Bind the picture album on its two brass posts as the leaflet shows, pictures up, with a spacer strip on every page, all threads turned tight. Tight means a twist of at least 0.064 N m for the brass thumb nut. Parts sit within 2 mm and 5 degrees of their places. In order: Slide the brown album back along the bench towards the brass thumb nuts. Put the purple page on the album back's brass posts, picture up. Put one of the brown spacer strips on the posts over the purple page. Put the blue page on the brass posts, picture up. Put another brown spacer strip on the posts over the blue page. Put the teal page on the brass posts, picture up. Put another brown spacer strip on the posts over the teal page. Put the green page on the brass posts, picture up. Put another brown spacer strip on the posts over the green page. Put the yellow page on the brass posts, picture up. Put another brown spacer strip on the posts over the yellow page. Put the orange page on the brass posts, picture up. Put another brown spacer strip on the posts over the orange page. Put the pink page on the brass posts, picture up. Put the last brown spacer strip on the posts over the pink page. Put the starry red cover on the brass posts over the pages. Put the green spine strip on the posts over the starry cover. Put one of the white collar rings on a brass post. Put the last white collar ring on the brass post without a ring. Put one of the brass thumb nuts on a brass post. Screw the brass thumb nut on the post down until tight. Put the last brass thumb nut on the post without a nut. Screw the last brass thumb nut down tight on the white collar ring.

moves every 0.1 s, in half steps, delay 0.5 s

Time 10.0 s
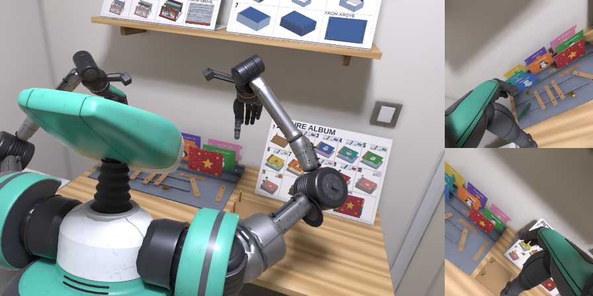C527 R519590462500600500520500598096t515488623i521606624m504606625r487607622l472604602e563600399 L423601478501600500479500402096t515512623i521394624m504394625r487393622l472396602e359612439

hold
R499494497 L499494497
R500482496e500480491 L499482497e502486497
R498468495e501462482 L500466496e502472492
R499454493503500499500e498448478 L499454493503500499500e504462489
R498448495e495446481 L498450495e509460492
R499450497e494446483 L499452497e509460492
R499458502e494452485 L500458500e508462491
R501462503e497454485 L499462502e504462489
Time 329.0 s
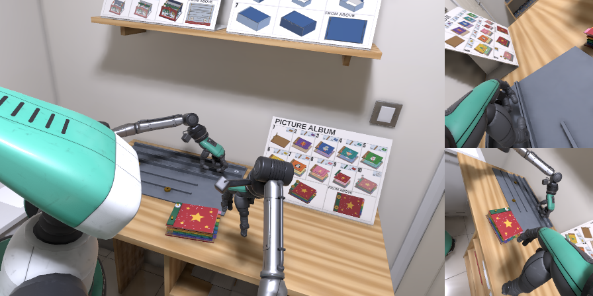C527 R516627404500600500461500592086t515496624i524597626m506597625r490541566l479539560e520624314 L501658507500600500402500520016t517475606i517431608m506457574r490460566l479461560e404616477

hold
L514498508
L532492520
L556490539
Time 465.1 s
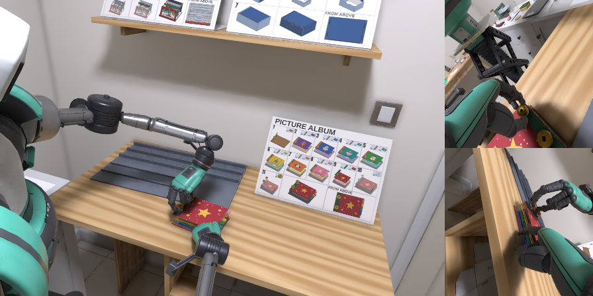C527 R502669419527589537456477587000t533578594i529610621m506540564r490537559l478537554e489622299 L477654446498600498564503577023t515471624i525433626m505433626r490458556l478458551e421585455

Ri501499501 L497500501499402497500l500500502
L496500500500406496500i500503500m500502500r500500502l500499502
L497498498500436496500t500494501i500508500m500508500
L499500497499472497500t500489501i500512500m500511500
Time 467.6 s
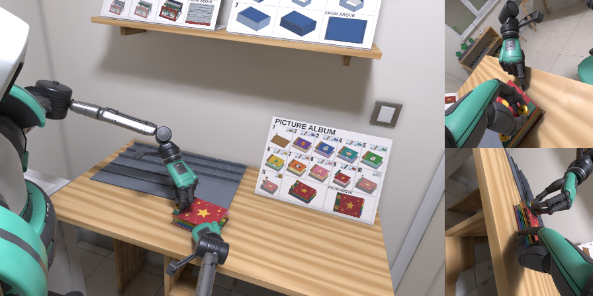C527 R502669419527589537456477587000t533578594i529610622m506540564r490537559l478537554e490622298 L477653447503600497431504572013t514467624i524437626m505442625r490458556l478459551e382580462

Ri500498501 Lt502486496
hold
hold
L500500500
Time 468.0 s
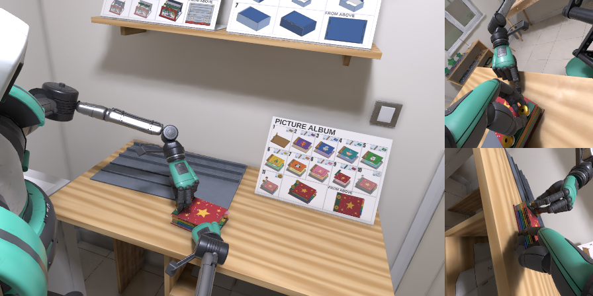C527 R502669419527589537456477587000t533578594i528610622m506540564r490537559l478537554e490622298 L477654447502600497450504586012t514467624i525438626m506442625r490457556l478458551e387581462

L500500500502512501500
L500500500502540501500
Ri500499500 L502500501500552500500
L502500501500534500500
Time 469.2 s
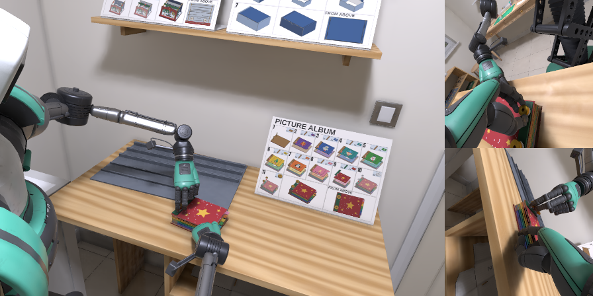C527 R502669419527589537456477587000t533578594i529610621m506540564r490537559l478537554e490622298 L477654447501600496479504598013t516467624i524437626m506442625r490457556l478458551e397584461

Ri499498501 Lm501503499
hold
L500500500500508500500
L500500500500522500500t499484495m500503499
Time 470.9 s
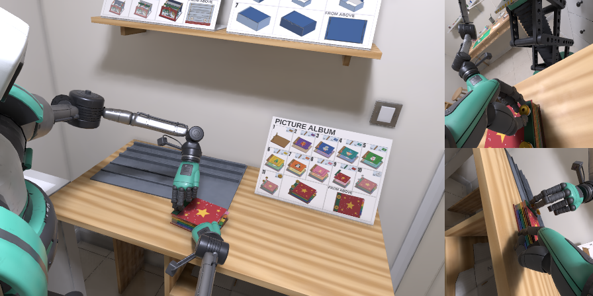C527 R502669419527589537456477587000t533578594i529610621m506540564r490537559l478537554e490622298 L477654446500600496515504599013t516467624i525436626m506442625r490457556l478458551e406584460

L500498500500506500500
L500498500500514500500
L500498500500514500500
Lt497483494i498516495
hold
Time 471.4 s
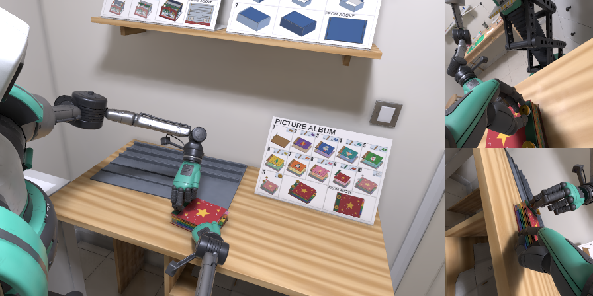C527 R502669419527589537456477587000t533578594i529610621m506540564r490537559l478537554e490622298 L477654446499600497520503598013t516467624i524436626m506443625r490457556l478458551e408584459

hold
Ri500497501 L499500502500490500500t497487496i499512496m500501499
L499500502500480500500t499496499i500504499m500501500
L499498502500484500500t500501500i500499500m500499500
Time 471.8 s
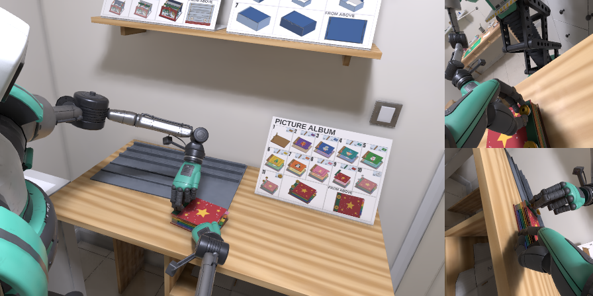C527 R502669419527589537456477587000t533578594i529610621m506540564r490537559l478537554e490622298 L477654446499600497527503596013t516467624i523436626m506443625r490457556l478458551e410585459

Lt500502500i499499500m500499500
L500500500500498500500t500502500i499498500m500498500
L500500500500498500500t500502500i499498500m500498500
Lt500506500i500495499m500492500r500501502l500501501
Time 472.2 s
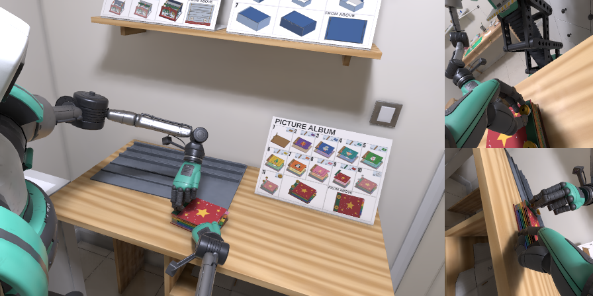C527 R502669419527589537456477587000t533578594i529610621m506540564r490537559l478537554e490622298 L477654447499600497522504597013t516467624i524436627m506442625r490457556l478458551e409585459

Lt499506500m500490500r500502504l501502503
Li501498499r500501503l501502506
Ri500498501 Lr500501506l500500504
L500498500i500501500l500500502
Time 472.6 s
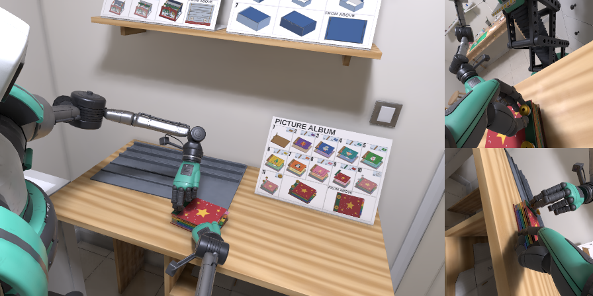C527 R502669419527589537456477587000t533578594i529610621m506540564r490537559l478537554e490622298 L477654447499600497516504599018t516470625i523433627m506440625r490457556l478458551e407585459

R499498497 L500490500r500500504l500500502
R498494492 L497478501r500500502
R498482483 L492460502r500500502l500500502
R499470474i500500499 L485446506
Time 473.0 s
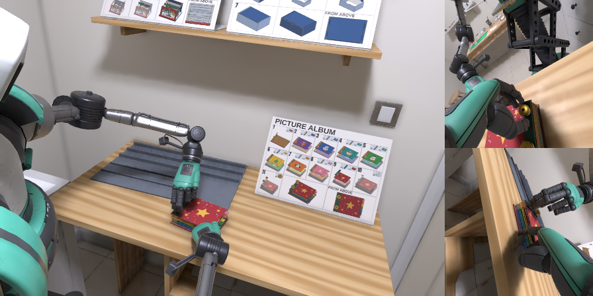C527 R502669419527589537456477587000t533578594i529610621m506540564r490537559l478537554e490622298 L477653447499600496516504599031t515476625i524429626m506430625r490459559l479460555e407585459

R511458465i500502499 L476436510
R522450462 L469434515
R529448461 L466436515l501501501e463470509
R530452464 L470444513
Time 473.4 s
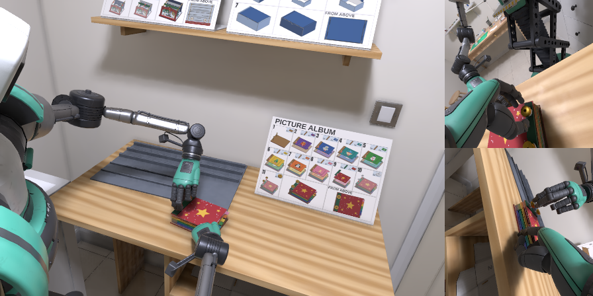C527 R502668418527589537456477587000t533578594i529608622m506540564r490537559l478537554e490622298 L477650447499600497516504599031t515476625i523430626m506430625r490459565l478460558e407584460

R523462472 L478458511
R515474481 L485474506
R508488491 L494486503
hold
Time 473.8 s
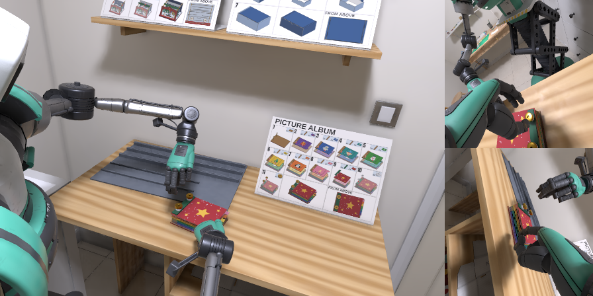C527 R505659410527589537456477587000t533578594i529610621m506540564r490537559l478537554e492620290 L471637449500600497516503599031t515476625i523430626m506430625r490459565l478460559e400580462

hold
L500500500500498500500
hold
R500498500
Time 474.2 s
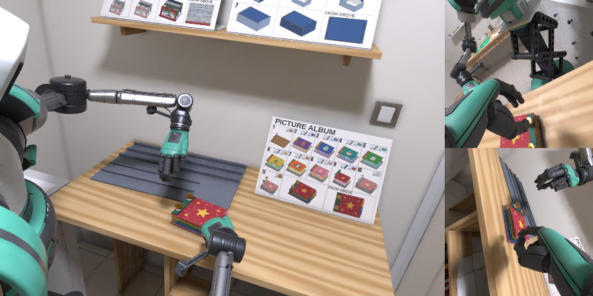C527 R509652404527589537456477587000t533578594i529610621m506540564r490537559l478537554e495616284 L467629451500600497517503599031t515476625i523430626m506430625r490459566l479461560e395575463

hold
hold
hold
hold
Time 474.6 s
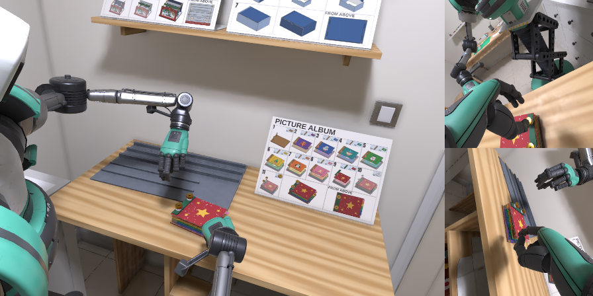C527 R509652404527589537456477587000t533578594i529610621m506540564r490537559l478537554e495616284 L467629451499600497516503599031t515476625i523430626m506430625r490459566l479461560e395575463

hold
hold
hold
hold
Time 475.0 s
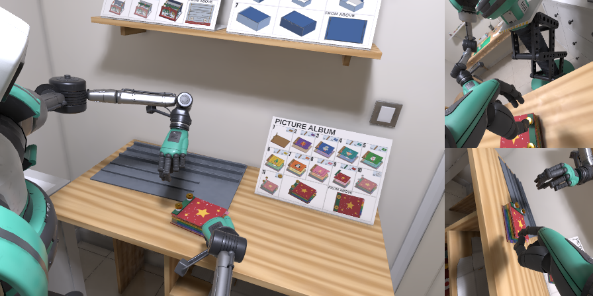C527 R509652404527589537456477587000t533578594i529610621m506540564r490537559l478537554e495616284 L467629451499600497516503599031t515476625i523430626m506430625r490459566l479461560e394575463

hold
hold
hold
hold
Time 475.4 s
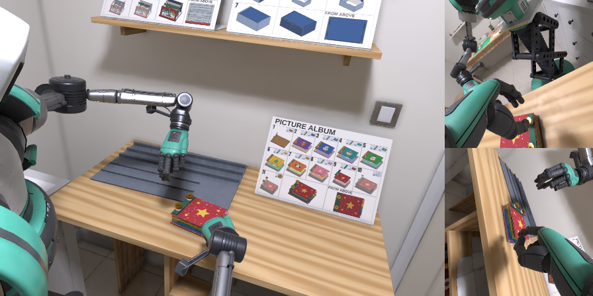C527 R509652404527589537456477587000t533578594i529610621m506540564r490537559l478537554e495616284 L467629451499600497516503599031t515476625i523430626m506430625r490459566l479461560e394575463

done
